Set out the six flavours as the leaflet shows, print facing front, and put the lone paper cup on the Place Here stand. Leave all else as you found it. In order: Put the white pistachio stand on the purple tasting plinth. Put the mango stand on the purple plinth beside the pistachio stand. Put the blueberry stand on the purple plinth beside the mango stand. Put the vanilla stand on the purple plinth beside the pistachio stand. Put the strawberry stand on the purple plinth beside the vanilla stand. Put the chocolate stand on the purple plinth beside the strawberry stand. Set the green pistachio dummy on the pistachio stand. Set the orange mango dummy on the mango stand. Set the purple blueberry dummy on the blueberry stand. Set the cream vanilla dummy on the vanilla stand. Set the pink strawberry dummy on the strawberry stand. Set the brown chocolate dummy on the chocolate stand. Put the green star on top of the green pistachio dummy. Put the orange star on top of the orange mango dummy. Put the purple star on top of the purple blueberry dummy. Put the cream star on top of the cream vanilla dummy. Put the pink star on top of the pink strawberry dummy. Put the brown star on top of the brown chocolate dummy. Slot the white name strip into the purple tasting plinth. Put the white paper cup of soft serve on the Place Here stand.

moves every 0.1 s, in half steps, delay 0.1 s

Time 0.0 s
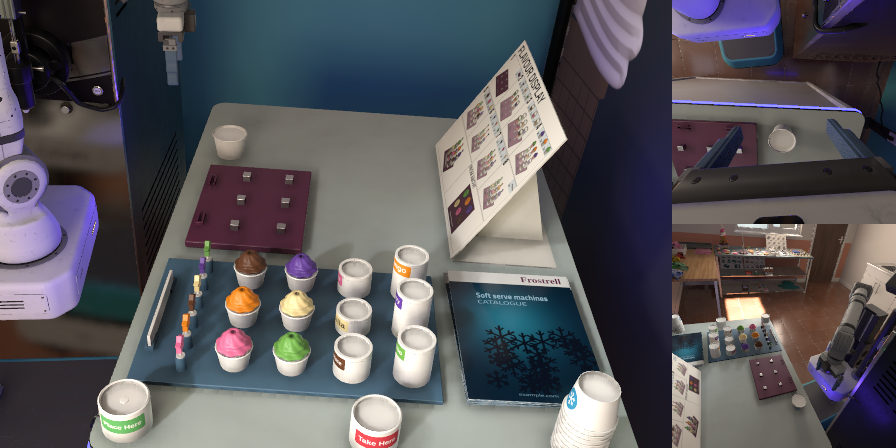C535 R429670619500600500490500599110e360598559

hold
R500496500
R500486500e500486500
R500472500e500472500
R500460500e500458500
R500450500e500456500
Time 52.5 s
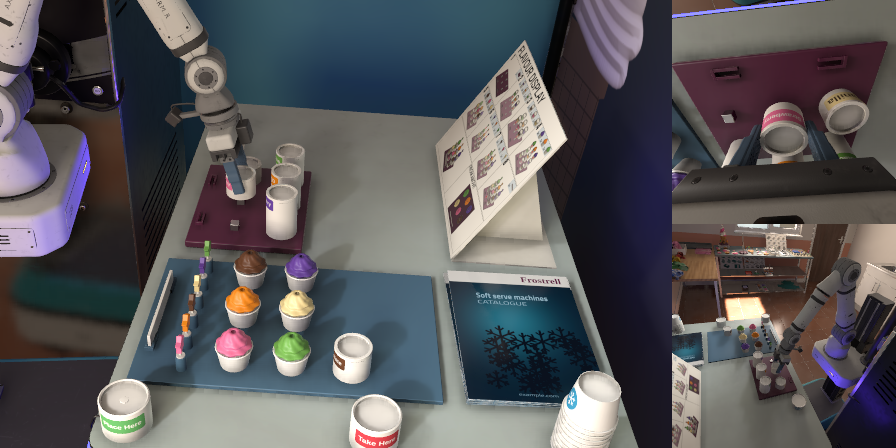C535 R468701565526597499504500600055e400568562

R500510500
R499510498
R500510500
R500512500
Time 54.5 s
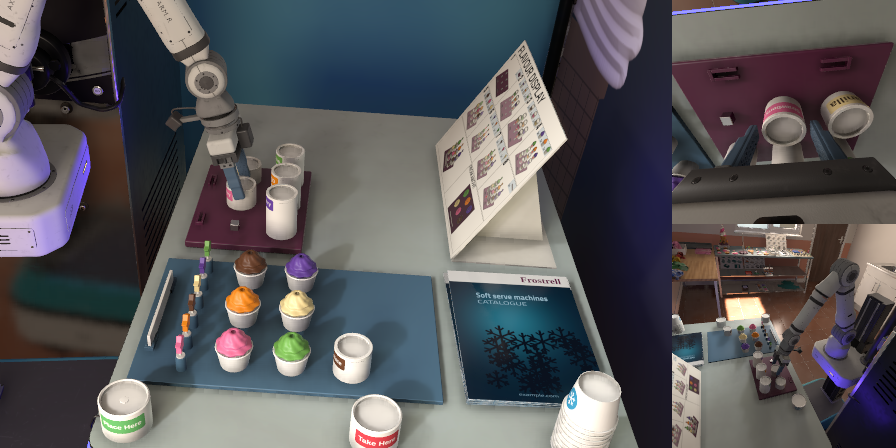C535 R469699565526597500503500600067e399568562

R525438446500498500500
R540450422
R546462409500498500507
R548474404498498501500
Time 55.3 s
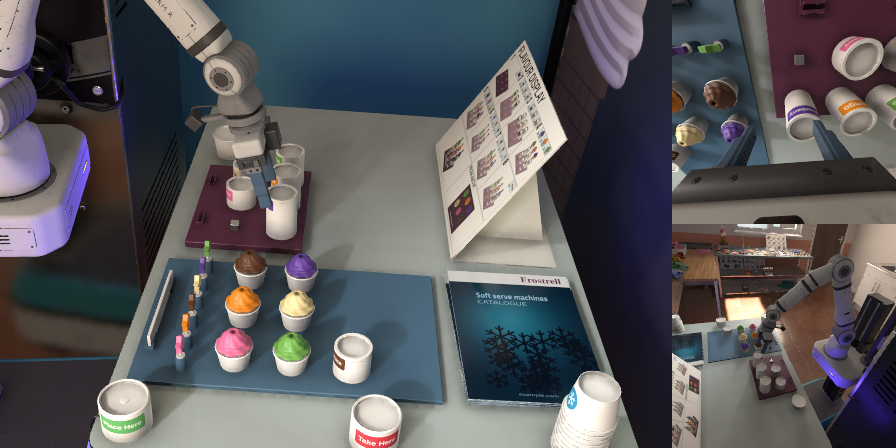C535 R485685530526597501500499600074e401569549

R550496398
R550498395498498501500
R551502397498498501500
R550504398
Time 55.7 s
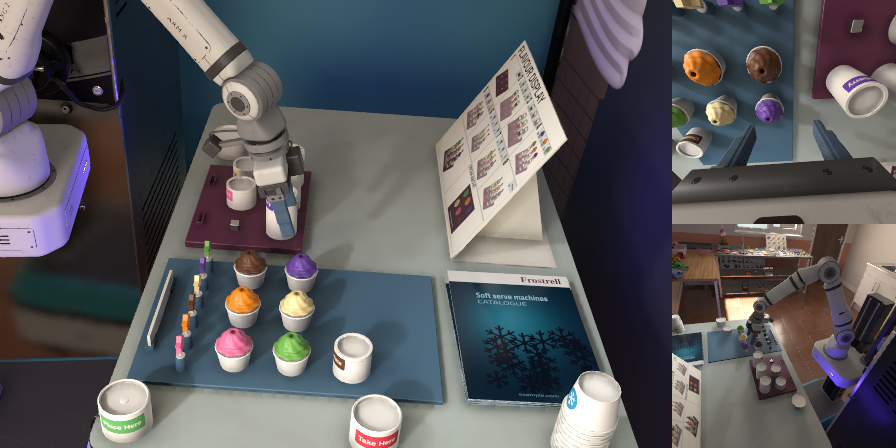C535 R495685510525597501498500600074e410575539

R550506398499498498500
R550508398
R550510398499498498500
R550514398500498500500
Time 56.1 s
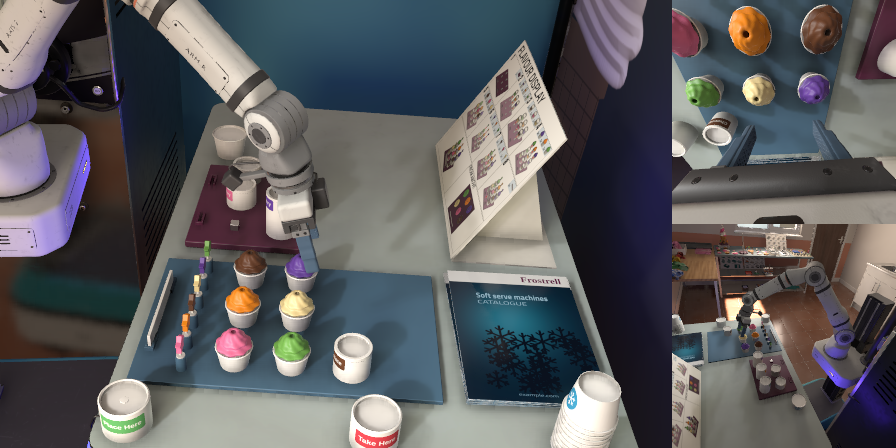C535 R505687489526597501496500600074e419585528

R548516399500498500500
R547522402499498498500
R545526407499498498500
R539530420499498498500
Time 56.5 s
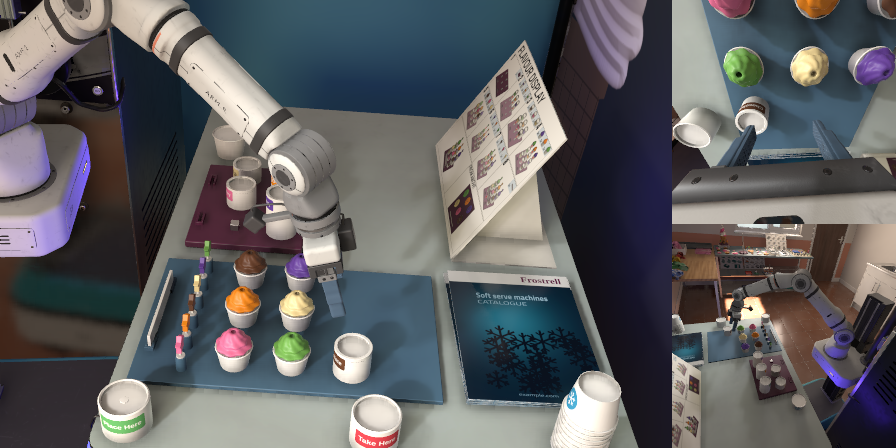C535 R514691469526597502494499600074e427600516

R531532435
R520528462
R510522481
R502512495
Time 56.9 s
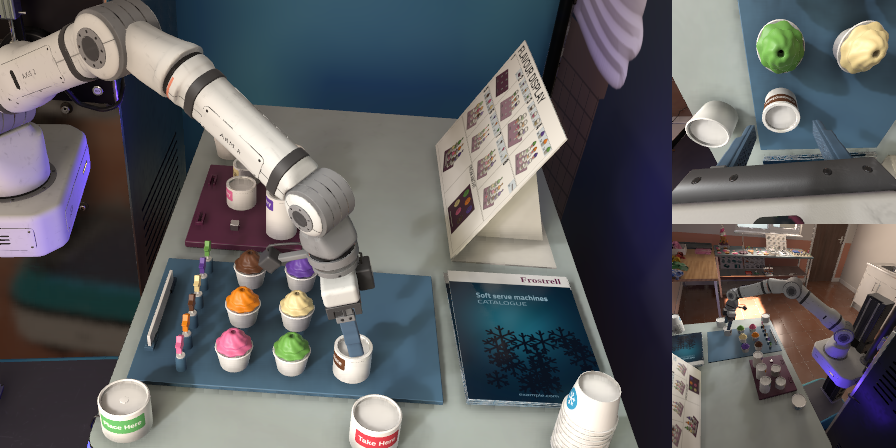C535 R519697460526597502494499600074e432610510

R499504498
hold
hold
R503510501
R503520501
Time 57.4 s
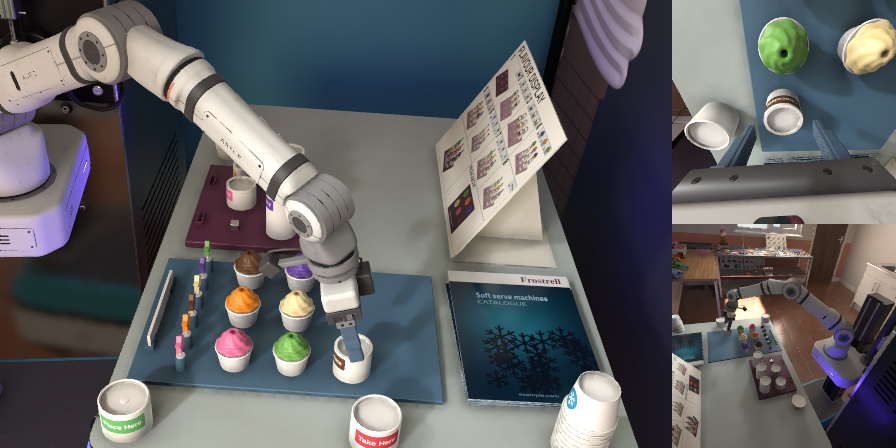C535 R519697460526597502494500600074e432611509

R503536501
R502542499
R502538499
R500526500
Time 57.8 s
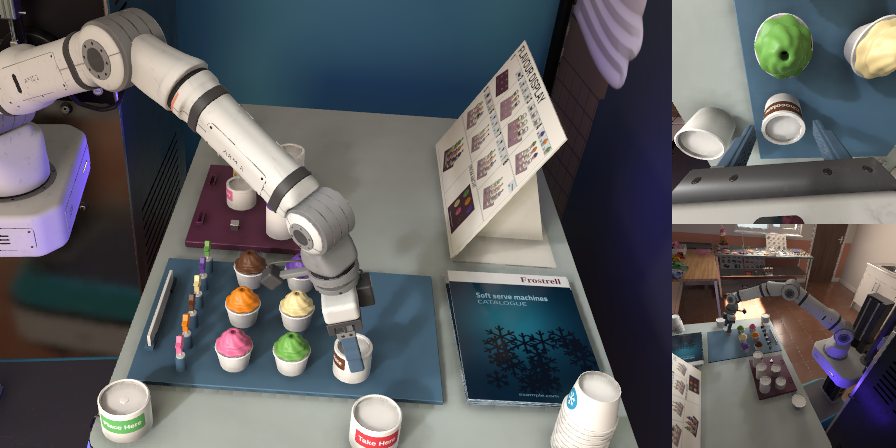C535 R519704460526597502494500600074e434614508

R500512500
R500504500
hold
R500500500500500500474
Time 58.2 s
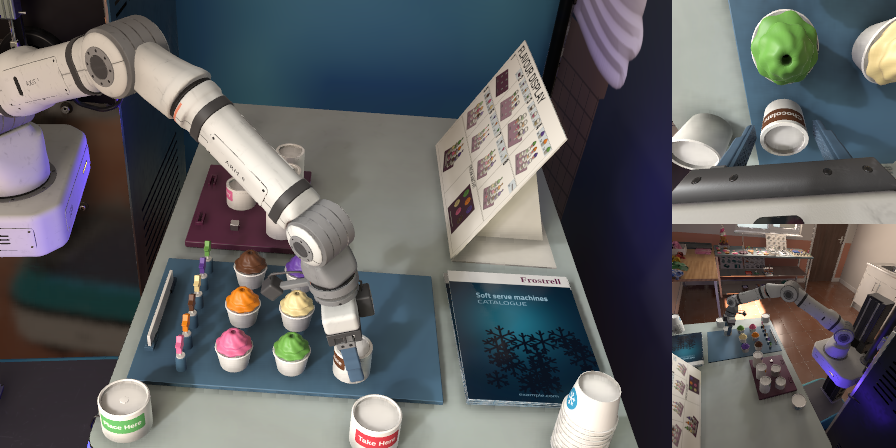C535 R520707459526597502494500600074e434615508

hold
hold
hold
hold
